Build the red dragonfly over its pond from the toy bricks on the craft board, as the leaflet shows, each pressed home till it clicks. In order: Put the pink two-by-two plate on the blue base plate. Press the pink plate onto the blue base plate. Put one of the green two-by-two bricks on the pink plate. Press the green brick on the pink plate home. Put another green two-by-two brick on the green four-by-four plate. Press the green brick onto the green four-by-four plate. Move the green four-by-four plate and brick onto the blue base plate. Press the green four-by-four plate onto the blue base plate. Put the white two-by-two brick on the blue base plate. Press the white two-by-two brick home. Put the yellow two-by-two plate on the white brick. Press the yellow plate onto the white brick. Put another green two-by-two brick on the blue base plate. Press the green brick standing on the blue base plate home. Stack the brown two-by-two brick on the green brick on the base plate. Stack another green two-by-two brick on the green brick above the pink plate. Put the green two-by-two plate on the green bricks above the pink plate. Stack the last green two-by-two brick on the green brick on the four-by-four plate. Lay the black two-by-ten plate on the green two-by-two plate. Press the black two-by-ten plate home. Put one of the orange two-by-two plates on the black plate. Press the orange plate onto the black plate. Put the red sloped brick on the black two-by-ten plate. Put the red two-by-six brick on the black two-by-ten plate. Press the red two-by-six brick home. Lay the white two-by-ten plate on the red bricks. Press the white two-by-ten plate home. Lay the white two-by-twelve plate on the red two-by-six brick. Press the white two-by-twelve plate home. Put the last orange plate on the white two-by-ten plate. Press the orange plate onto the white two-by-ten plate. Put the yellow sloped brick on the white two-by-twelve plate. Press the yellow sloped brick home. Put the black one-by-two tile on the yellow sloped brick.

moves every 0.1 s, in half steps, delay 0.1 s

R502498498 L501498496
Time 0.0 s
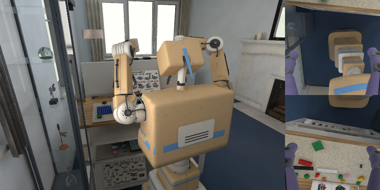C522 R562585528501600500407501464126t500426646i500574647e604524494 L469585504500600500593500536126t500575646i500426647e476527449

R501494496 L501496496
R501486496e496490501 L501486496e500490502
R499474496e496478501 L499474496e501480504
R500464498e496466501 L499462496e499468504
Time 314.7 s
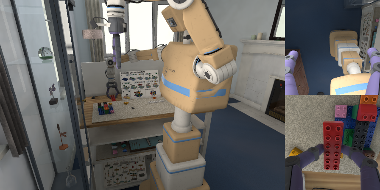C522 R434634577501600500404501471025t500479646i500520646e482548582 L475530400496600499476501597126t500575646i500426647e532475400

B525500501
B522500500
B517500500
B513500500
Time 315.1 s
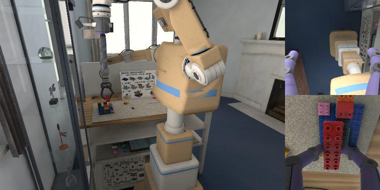C522 R423634575501600500404501471025t500479646i500520646e472548580 L465530398496600499476501597126t500575646i500426647e521475398

B509500500
hold
hold
hold
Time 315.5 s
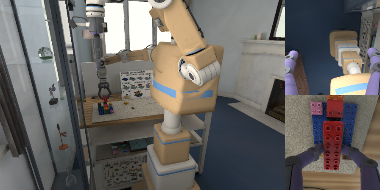C522 R419634574501600500404501471025t500479646i500520646e468548579 L461530397496600499476501597126t500575646i500426647e518475397

R503496495
R499500494500500502500
R499516494
R502532498
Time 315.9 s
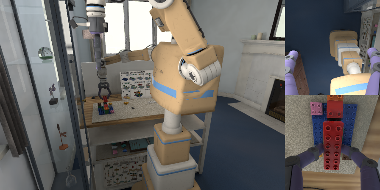C522 R419634574501600500404501471025t500479646i500520646e468548579 L461530397496600499476501597126t500575646i500426647e517475397

R506532499
R506522499
R504516497
R504510497
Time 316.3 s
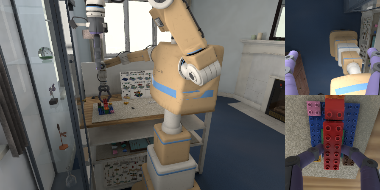C522 R419640574501600500404501471025t500479646i500520646e467551577 L461530397496600498476501597126t500575646i500426647e517475397

R504504497
hold
R504498499
hold
hold
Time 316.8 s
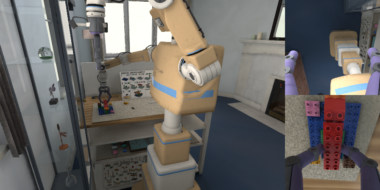C522 R419642573500600500404500471025t500479646i500520646e467552577 L461530397496600499476500597126t500575646i500426647e517475397

R503498495
R503498493
R503502493
R503504495
hold
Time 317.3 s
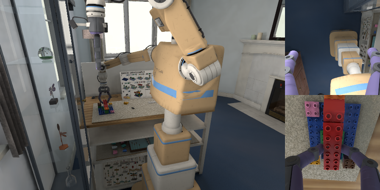C522 R419642573500600500404500471025t500479645i500520646e467552576 L461530397496600498476501597126t500575646i500426647e517475397

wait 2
R503500495
R503498495
R503498495
R503498493
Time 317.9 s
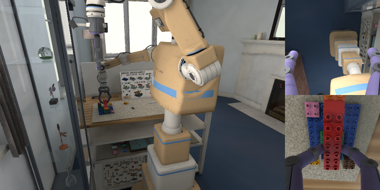C522 R419642573500600500404501471025t500479645i500520646e467552576 L461531397496600499476501597126t500575646i500426647e517476397

R503500493
R503504495
hold
hold
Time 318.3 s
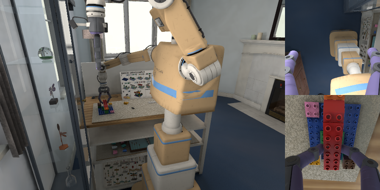C522 R419642573500600500404500471025t500479645i500520646e466552576 L461530397496600499476500597126t500575646i500426647e517475397

hold
R503500495
R503496495t500519493i500472488
Rt500507498i500490497
Rt500499500i500501500
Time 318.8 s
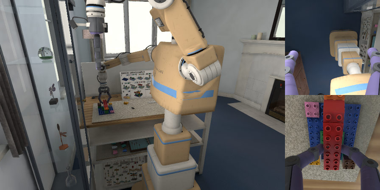C522 R419642572500600500404501471025t500479645i500520646e466552576 L461531397496600499476501597126t500575646i500426647e517475397

R505498497t500497500i500503500
Rt500496500i500504500
Rt500493500i500508500
Rt500495500
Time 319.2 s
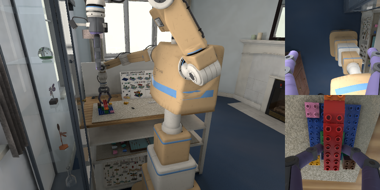C522 R419643572500600500404500471032t500475646i500523647e467552576 L461530397496600499476501597126t500575646i500426647e517475397

Ri500504500
R504494499
R504488499
R502480498
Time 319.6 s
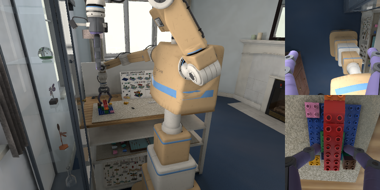C522 R419643572500600500404500471043t500470646i500529647e467552576 L461530397496600499476501597126t500575646i500426647e517475397

R502472498
R504468499
R504478499
hold
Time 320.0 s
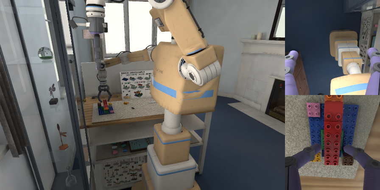C522 R419638572500600500404500471043t500470646i500529647e467550578 L461530397496600499476501597126t500575646i500426647e517475397

R504496497
Rt500504500i500495500
hold
Rt500504500i500495500
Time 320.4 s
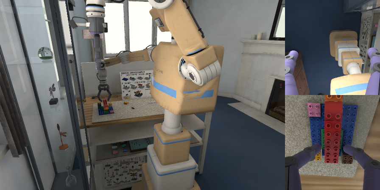C522 R419637572500600500404500471038t500472646i500527647e467550578 L461530397496600499476501597126t500575646i500426647e517475397

Rt500504500i500495500
Rt500504500i500495500
Rt500504500i500495500
Rt500504500i500495500
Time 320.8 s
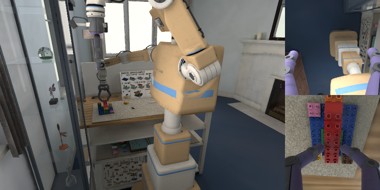C522 R419637572500600500404500471027t500477646i500521647e467550578 L461530397496600499476501597126t500575646i500426647e517475397

Rt500504500i500495500
Rt500504500i500495500
Rt500504500i500495500
Rt500504500i500495500
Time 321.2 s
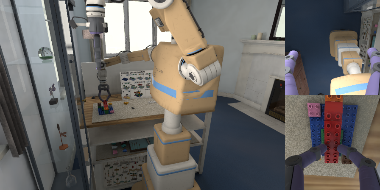C522 R419637572500600500404500471017t500482646i500516647e467550578 L461530397496600499476501597126t500575646i500426647e517475397

Rt500504500i500495500
Rt500504500
Rt500504500
Rt500502499i500494498
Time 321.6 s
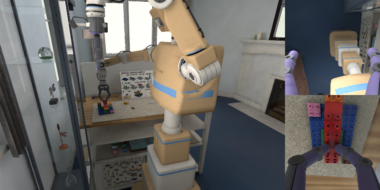C522 R419637572500600500404500471007t500487646i500511647e467550578 L461530397496600499476501597126t500575646i500426647e517475397

Rt500503498i500492496
Rt500504498i500491496
Rt500504499i500493498
Rt500499502i500505503
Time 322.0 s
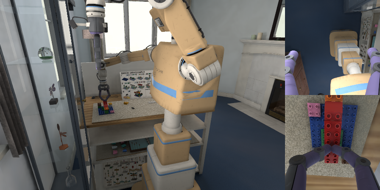C522 R419637572500600500404500471000t500491644i500504644e467550578 L461530397496600499476501597126t500575646i500426647e517475397

Rt500500501i500499500
Rt500499501i500505501
R504494497
R507486492i500504501
R509480486
R513486475
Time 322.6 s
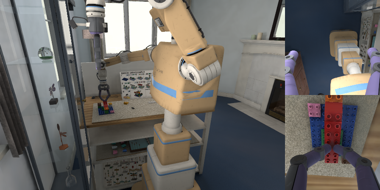C522 R419636572500600500404500471003t500490646i500509646e467549578 L461530397496600499476501597126t500575646i500426647e517475397

R516498468
R516506468500498498500
R511508475
R507508486
